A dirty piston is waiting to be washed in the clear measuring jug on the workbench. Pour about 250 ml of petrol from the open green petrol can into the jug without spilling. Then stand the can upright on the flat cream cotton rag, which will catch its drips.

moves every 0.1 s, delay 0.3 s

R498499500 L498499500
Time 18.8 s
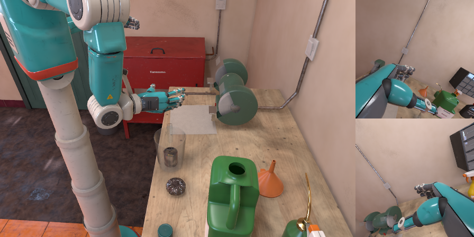C537 R490577378535515593594501465063t510492581i514569582m503570583r492570580l481569568e464524357 L449572490542512410409503458063t510508581i514431582m503430583r492430580l481431568e375572483

hold
R500500502500500499500
R504501505499499498500 L498500500
R509501507499498496500
R513502510499498495500
R517502512499498493500
R521500514498499492500
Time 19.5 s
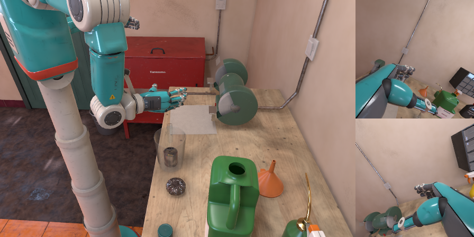C537 R492578380534515593594499466063t510492581i514569582m503570583r492570580l481569568e464524357 L449572490542512410409503458063t510508581i514431582m503430583r492430580l481431568e375572483

R526498515497500490500
R531495516497501489500
R535492514496503488500
R538487511496505487500
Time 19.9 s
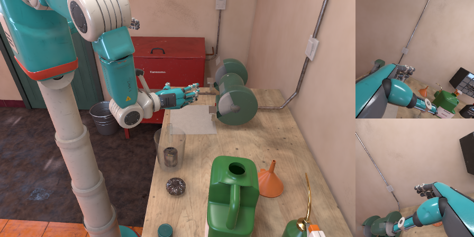C537 R501578385534514593594489468063t510492581i514569582m503570583r492570580l481569568e464527357 L449572490542512410409503458063t510508581i514431582m503430583r492430580l481431568e375572483

R541482506496508487500
R543477499496512487500e497513500
R544473490497515488500
R547468478496521489500
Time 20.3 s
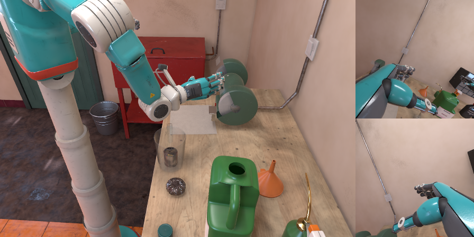C537 R517575390540512591589470464063t510492581i514569582m503570583r492570580l481569568e464532358 L449572490542512410409503458063t510508581i514431582m503430583r492430580l481431568e375572483

R543466471498523492500e496514501
R535469469500522497500e494516500
R529473463501522502500e494515500
R522477460502520505500e496514502
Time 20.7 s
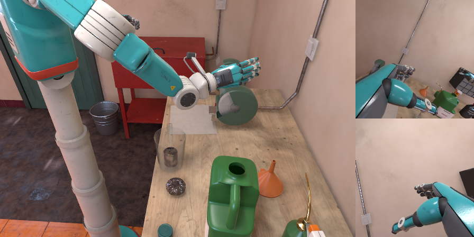C537 R537564385562509578573455448063t510492581i514569582m503570583r492570580l481569568e464536358 L449572490542512410409503458063t510508581i514431582m503430583r492430580l481431568e375572483

R514482458504517508500e495514502
R506487455506514509500e495513502
R499492454508511510500e494513501
R492497454509508510500e494512501
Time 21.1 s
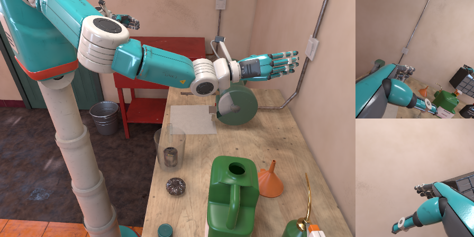C537 R550554368582511557556459428063t510492581i514569582m503570583r492570580l481569568e462542358 L449572490542512410409503458063t510508581i514431582m503430583r492430580l481431568e375572483

R485502455510505509500e493512501
R480506458510503507500e493511501
R476510463510501505500e493511501
R473511469510498503500e493510501
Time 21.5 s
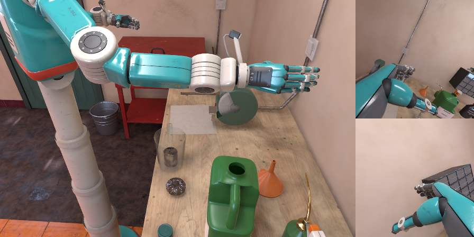C537 R549552349587518546550476417063t510492581i514569582m503570583r492570580l481569568e458547358 L449572490542512410409503458063t510508581i514431582m503430583r492430580l481431568e375572483

R471513473510497501500e493509501
R470513478509496500500e493509501
R470512483508495498500e493507501
R471512487506495497500e494506500
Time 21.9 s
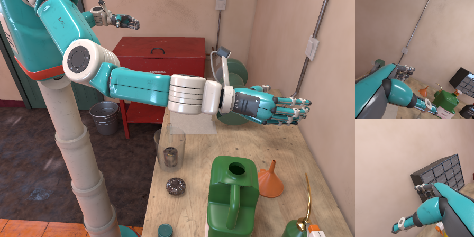C537 R540557334585517549551492414063t510492581i514569582m503570583r492570580l481569568e455552358 L449572490542512410409503458063t510508581i514431582m503430583r492430580l481431568e375572483

R473510491505494497500e495504500
R476507495505494496500
R480505497504495496500
R483503498502496496500
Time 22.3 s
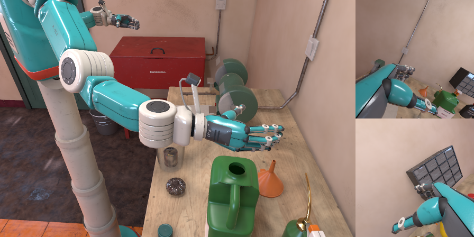C537 R528562327582509557557499418063t510492581i514569582m503570583r492570580l481569568e451556358 L449572490542512410409503458063t510508581i514431582m503430583r492430580l481431568e375571483

R487502499502497497500
R492501500501498498500
hold
R497499500
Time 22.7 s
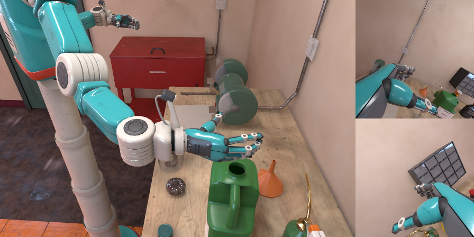C537 R521565326578501563563500422063t510492581i514569582m503570583r492570580l481569568e449557358 L449572490542512410409503458063t510508581i514431582m503430583r492430580l481431568e375571483

hold
hold
hold
hold
hold
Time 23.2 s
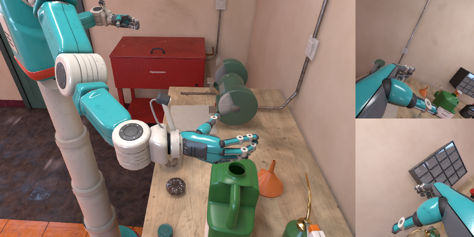C537 R520565326577500564564500423063t510492581i514569582m503570583r492570580l481569568e448557358 L449572490542512410409503458063t510508581i514431582m503430583r492430580l481431568e375571483

R497498501
R496497501
hold
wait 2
R498500500 L498500500
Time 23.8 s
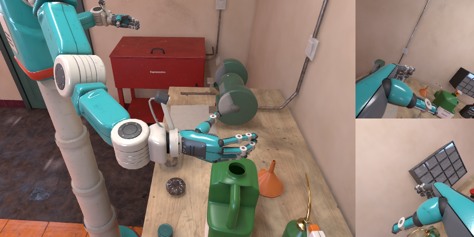C537 R519564326577500564564500423063t510492581i514569582m503570583r492570580l481569568e448557358 L449572490542512410409503458063t510508581i514431582m503430583r492430580l481431568e375571483

R498502500e503504502 L498502500e501503500
R498505501e503508503 L498506500e502508499
R498510501e502512502 L498510500e502512499
R498514500e502515501 L498514500e502516499
R498517500e502519500 L498518500e502520499
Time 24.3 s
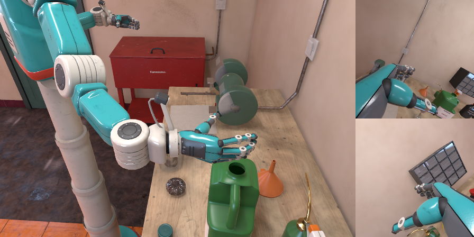C537 R519565326577500564564500423063t510492581i514569582m503570583r492570580l481569568e448558358 L449572490542512410409503458063t510508581i514431582m503430583r492430580l481431568e375572483

R498521500e502520501 L498521500e502522499
R498525500e503520501 L498525500e502522499
R498526500e504519500 L498527500e503523498
R498523500e502520500 L498524500e502522499
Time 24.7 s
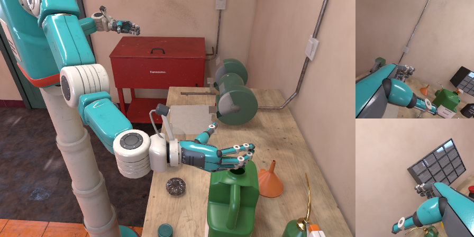C537 R519571326577500564564500423063t510492581i514569582m503570583r492570580l481569568e449564359 L449578490542512410409503458063t510508581i514431582m503430583r492430580l481431568e375578482

R498521500e501521500 L498522500e502522499
R498521501e501521501 L498521500e502522500
R498519501e501521501 L498520500e501521500
R498519500e501520501 L498520500e501521500
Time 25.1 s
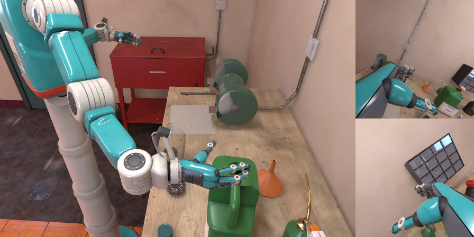C537 R519582326577500564564500423063t510492581i514569582m503570583r492570580l481569568e450573359 L449589490542512410409503458063t510508581i514431582m503430583r492430580l481431568e376588482

R498519500e501521500 L498519500e501521500
R498520500e501521500 L498520500e501522500
R498522500e502521501 L498522501e502522500
R498521500e502522501 L498522500e502522500
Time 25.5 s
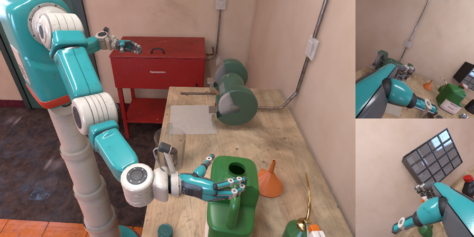C537 R519591326577500564564500423063t510492581i514569582m503570583r492570580l481569568e450582359 L449598490542512410409503458063t510508581i514431582m503430583r492430580l481431568e376597481

R498521501e501522501 L499522500e501522500
R498520501e500521500 L498521500e501522500
R498519500e501521500 L498520500e501521500
R498521500e502521500 L498521500e501522500
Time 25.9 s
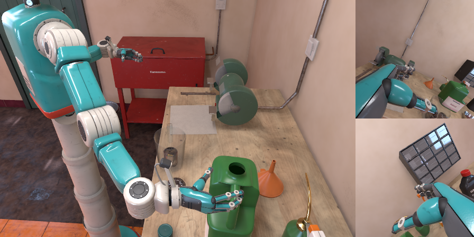C537 R519600326577500564564500423063t510492581i514569582m503570583r492570580l481569568e450591359 L449607490542512410409503458063t510508581i514431582m503430583r492430580l481431568e376607481

R498522500e502521500 L498522500e502522500
R498521500e501521500 L499521500e501522500
R498520500e501522501 L499521500e501522500
R498521501e501522501 L498521500e501522500
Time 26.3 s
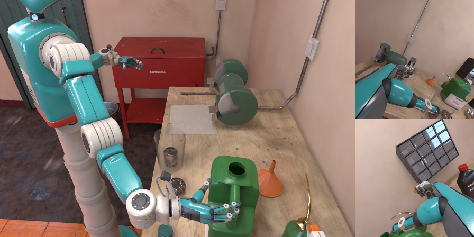C537 R519609326577500564564500423063t510492581i514569582m503570583r492570580l481569568e450600359 L449616490542512410409503458063t510508581i514431582m503430583r492430580l481431568e376616481

R498521501e501521500 L498521500e501522500
R498520500e501520500 L498521500e501521500
R498519500e501520500 L498520500e501521500
R498518500e501521501 L498519500e501521500
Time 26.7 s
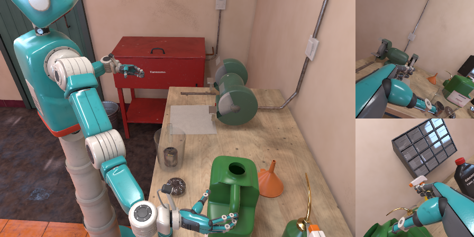C537 R519619326577500564564500423063t510492581i514569582m503570583r492570580l481569568e451610360 L449626490542512410409503458063t510508581i514431582m503430583r492430580l481431568e377625481

R498520500e502521501 L499521500e501522500
R499521501e502521500 L499522500e501522500
R499520501e501521500 L498520501e501522500
R498520500e501521501 L498520501e501522500
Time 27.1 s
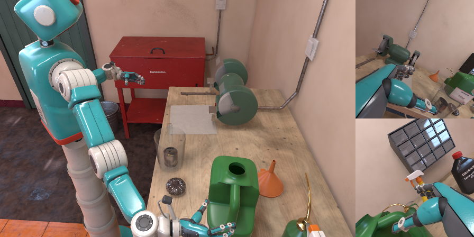C537 R519627326577500564564500423063t510492581i514569582m503570583r492570580l481569568e451618360 L449634490542512410409503458063t510508581i514431582m503430583r492430580l481431568e377634481

R498519500e501522501 L498519500e501522500
R498516500e500523501 L498516499e500521501
R498511500e500519501 L498512500e500517501
R498507500e501511501 L499508500e501510501
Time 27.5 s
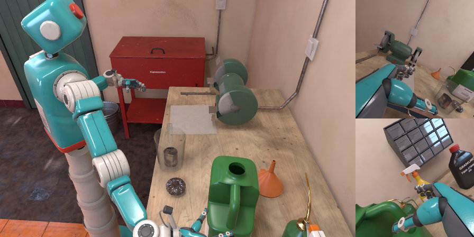C537 R519636326577500564564500423063t510492581i514569582m503570583r492570580l481569568e451628360 L449643490542512410409503458063t510508581i514431582m503430583r492430580l481431568e377644481

Re501504501 L499503500e501504500
hold
hold
R504500506t500502501i500498501m500497500r500498500l500498501
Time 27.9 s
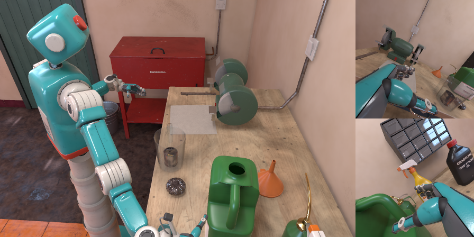C537 R519642326577500564564500423063t510492581i514569582m503570583r492570580l481569568e451635360 L449649490542512410409503458063t510508581i514431582m503430583r492430580l481431568e377651481

R510500512t500509502i500495501r500494500l500496502
R516500519t500503501i500497501m500496500r500496500l500497501
R520500522t500504500i500495500m500495500r500495500l500494503
R522499523t500502499m500495500r500495500
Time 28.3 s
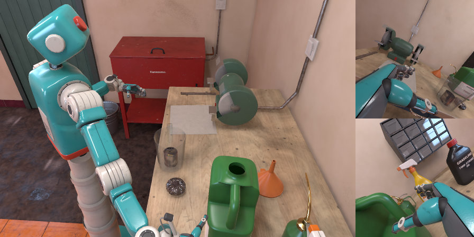C537 R520642327577500564564500423063t510493581i514569582m503569583r492570580l481568568e451636361 L449649490542512410409503458063t510508581i514431582m503430583r492430580l481431568e377651481

R522499521501501500500t500508499i500492499m500495500r500495500l500493502
R518499517t500503500i500497500m500495500r500495500l500497501
R514499513t500505500i500496500m500495500r500495500l500495500
R511499511t500505500i500495500m500495500r500495500
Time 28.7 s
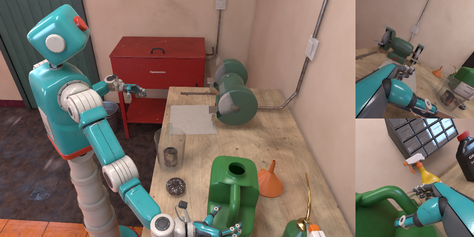C537 R528642335577500564564500423054t510499582i514562583m503563583r492563580l481562571e455638366 L449649490542512410409503458063t510508581i514431582m503430583r492430580l481431568e377651481

R509499509i500496500m500495500r500495500
R505499506i500499500m500498500
Rt501510499i500494500m500496500
Rt501520495i500489498m500494499
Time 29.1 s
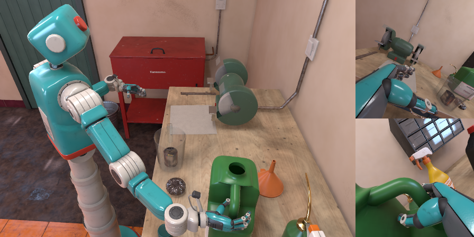C537 R536642341578500563563501422040t510507582i514556583m503557583r492556580l482555572e459638369 L449649490542512410409503458063t510508581i514431582m503430583r492430580l481431568e376651481

Rt500497500i500499500m500499500
hold
hold
Ri500502500
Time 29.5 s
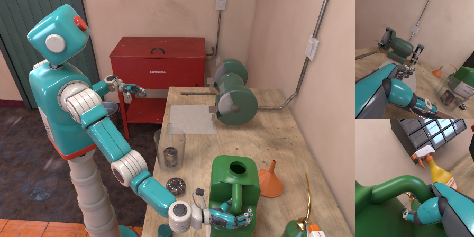C537 R538642343578500563563501422022t511519581i514549583m503552582r492553580l482555572e460638370 L449649490542512410409503458063t510508581i514431582m503430583r492430580l481431568e377651481

R498500500
Rt500497501
Rt499496501
hold
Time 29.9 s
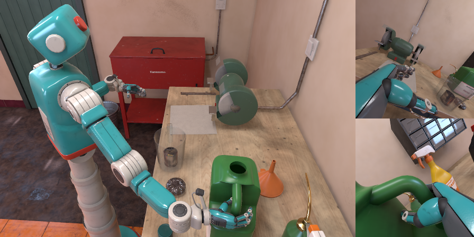C537 R537642342578500563563501422031t510511582i514552583m503553583r492553580l482555572e460637370 L449649490542512410409503458063t510508581i514431582m503430583r492430580l481431568e376651481

hold
Rt500498500
Rt510503500i500507500m500503501r500501500
Rt527518495i501520496m500513501r499507500l500502500
Rt535532485i503532489m500528498r498522498l497507498
Rt524543474i503531484m500539488r497534490l494518492
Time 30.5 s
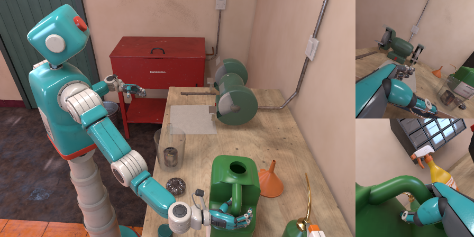C537 R537642342578500563563501422032t511511582i514553583m503553583r492553580l482555572e460637370 L449649490542512410409503458063t510508581i514431582m503430583r492430580l481431568e377651481

Rt502542470i503521486m500530487r498530487l493522486
R498497499500500499500t493532477r499516490l495516488
Rt493525481i500501499m500507494r500507494l499503497
Rt494520486i499484511m500498501r500503497l500501499
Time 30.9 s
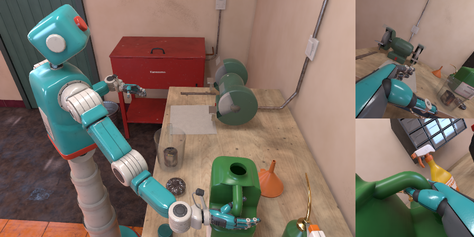C537 R537643343578501563563500422040t546538571i517588571m503589578r489582575l477570566e460637370 L449649490542512410409503458063t510508581i514431582m503430583r492430580l481431568e377651481

Rt489515494i498451512m500467513r501485509l501494505
Rt484509498i497436489m501435499r503449508l504471510
Rt479503499i498451469m501438472r504434482l509449495
Rt483504496m500464462r503453461l509454475
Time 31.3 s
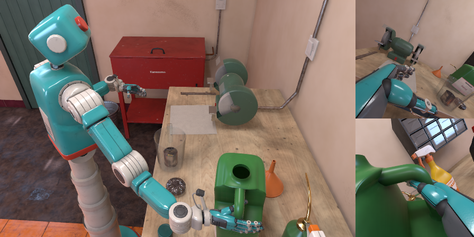C537 R538643342578501563563499422037t549543567i516586571m503595573r489592567l475578559e460638370 L449649490542512410409503458063t510508581i514431582m503430583r492430580l481431568e376651481

Rt487505495r502483468l509477471
Rt492505494i500501488m500499490r500499486l504496476
Rt495502497i500502489m500501492r500502490
Rt496502497i500503489m500502491r500502490l501502482
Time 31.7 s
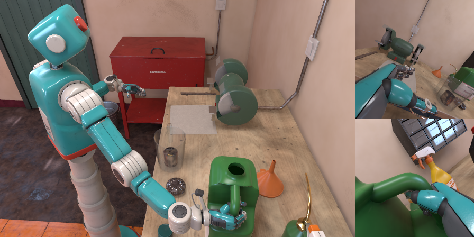C537 R537642342578500563563498422000t528540571i514527552m503526552r493524550l483528552e460638370 L449649490542512410409503458063t510508581i514431582m503430583r492430580l481431568e376651481

Rt497502497i500504489r500503489l501503482
Rm500503491r500504489l501504482
Rt498502498i500506489m500504491r500505489l501503483
R498500500t499503498m500505490r500506489l501503483
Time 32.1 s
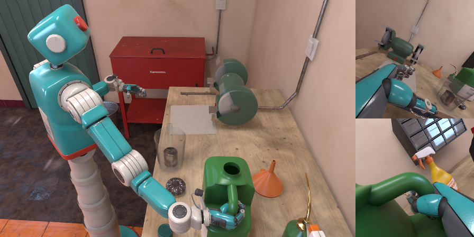C537 R537642342578499563563498422000t523541567i513525549m503523549r494521547l484524548e460638370 L449649490542512410409503458063t510508581i514431582m503430583r492430580l481431568e376651481

Rt499504498i501507489r500507489l502504482
Ri501507489m500506490
R498498500i501507488
R498492500501500501500t500505498m500506490r499507489
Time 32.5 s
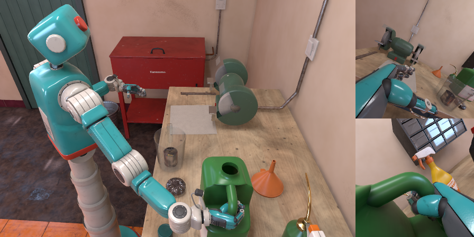C537 R537642342578499563563498422000t522541566i513524548m503523548r494520545l484523547e460638370 L449649490542512410409503458063t510508581i514431582m503430583r492430580l481431568e376651481

R498484500500500498500
R496473500499500495500i501507488
R492465502498499494500m501507490l501507484
R481466507496494495500t499504498l501506483
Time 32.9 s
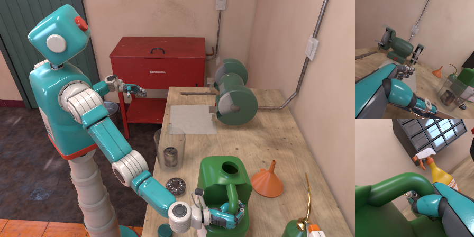C537 R537641342578498563563496422000t523542566i513524548m503522547r494520544l485521545e460638371 L449649490542512410409503458063t510508581i514431582m503430583r492430580l481431568e376651481

R470472512494490498500l501507484
R468481515492487501500l501507483
R472486517491485501500t499505498l501507484
R479489520491485500500l501507483
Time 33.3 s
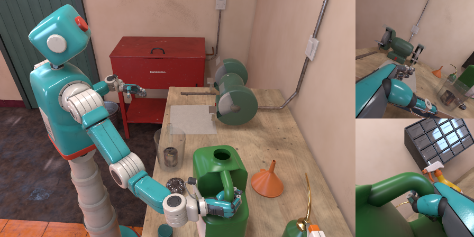C537 R533629344574496567566485426000t524542567i513523548m504522547r494519544l485521545e458640371 L449649490542512410409503458063t510508581i514431582m503430583r492430580l481431568e376651481

R486491522491485500500m500507490r500509491l501507484
R488492523490485500500t499506497
R487492523490485499500
R486492522490485498500i501507488
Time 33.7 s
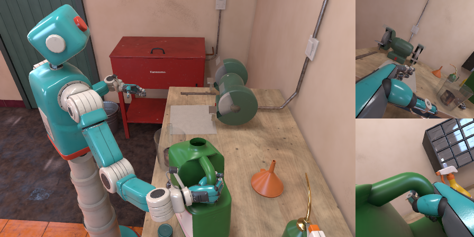C537 R522624352559506580579475444000t524542568i513523547m504522547r494519543l486520544e451644369 L449649490542512410409503458063t510508581i514431582m503430583r492430580l481431568e376651481

R486492523490485498500
R489491524488487497500t499506496m499507491
R493489524487489496500r499509492
R497487523485492494500
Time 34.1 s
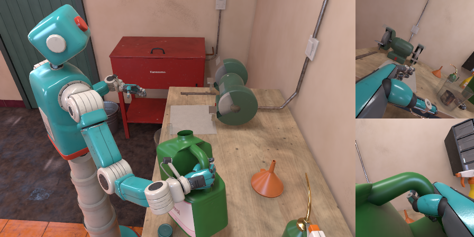C537 R517622362542517589587465466000t524542568i513523547m504522547r495519543l486520544e449644368 L449649490542512410409503458063t510508581i514431582m503430583r492430580l481431568e376651481

R501487523485494493500t499506496
R503487523484495493500
R503487523484496493500t499506495
R502488523484496493500
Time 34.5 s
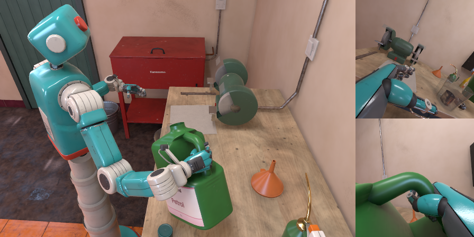C537 R515619373531532590587453486000t524543568i513523547m503522547r494519544l486520544e450643368 L449649490542512410409503458063t510508581i514431582m503430583r492430580l481431568e376651481

R501489523484496492500
R501489520486496493500
R500491516488497494500m500507490
R499493512490498495500
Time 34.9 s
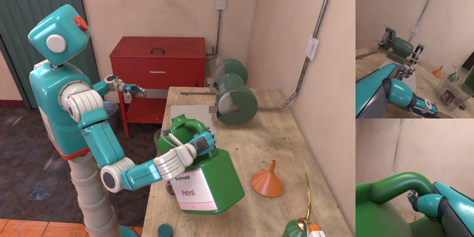C537 R517615382530547583582442503000t524543566i513523547m503522547r494519544l486520545e452642368 L449649490542512410409503458063t510508581i514431582m503430583r492430580l481431568e376651481

R498494508492498497500
Rt498505497
R498497501
R498497500497500501500i501507487
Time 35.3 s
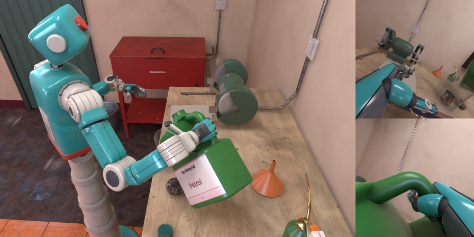C537 R518613389532555577576436514000t524543566i513524547m503522547r494519544l486520545e454640368 L449649490542512410409503458063t510508581i514431582m503430583r492430580l481431568e376651481

R498497499496500501500m500507490
Rt499505498
hold
R498497502497499499500
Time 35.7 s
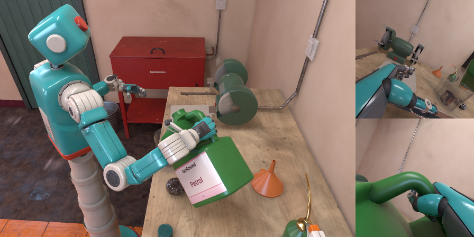C537 R518613390531557576576437516000t524543566i513523547m504522547r494519544l486520545e455640367 L449649490542512410409503458063t510508581i514431582m503430583r492430580l481431568e376651481

R499497507497498497500
R500497513497496494500t498506496
R501498518497493491500r498509492
R502498522497491489500
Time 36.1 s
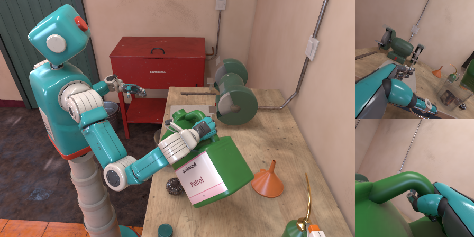C537 R518613390531557576575436518000t524543568i513523547m504522547r494519544l486520544e455639367 L449649490542512410409503458063t510508581i514431582m503430583r492430580l481431568e376651481

R502498525497490488500l500507484
R502498526497490487500
R501498524496491487500l499507484
R499496518494493487500t498505496
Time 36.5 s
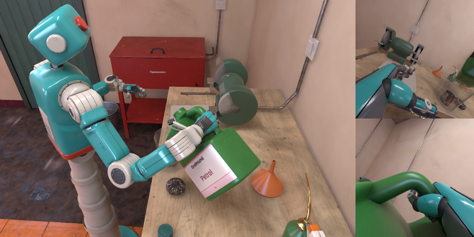C537 R520613398530553579563427525000t524543568i513523547m504522547r494519544l486520544e457640370 L449649490542512410409503458063t510508581i514431582m503430583r492430580l481431568e376651481

R495495511491496486500
R492495505489499486500t498505496r499509491
R491495503489500487500
R491496504489500488500i500507487l499508485
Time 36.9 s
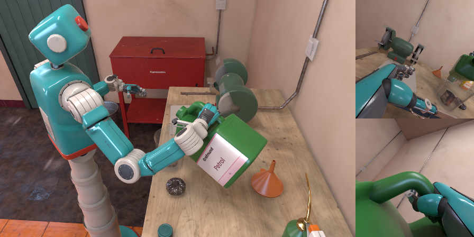C537 R521613408531551580546418535000t524543567i513523547m504522547r494519544l486519544e460641375 L449649490542512410409503458063t510508581i514431582m503430583r492430580l481431568e376651481

R491497505489500488500
R492497504490500489500
R492497503491500490500
R492497503492500491500i501507487
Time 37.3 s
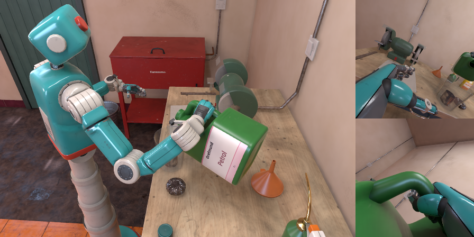C537 R519613410540555574531416545000t524544566i513523547m504522547r494519544l486519544e460641375 L449649490542512410409503458063t510508581i514431582m503430583r492430580l481431568e376651481

R493497503493500492500t499504498r499509492
R493498503493500493500
R493498502493500493500
R494497502494499494500
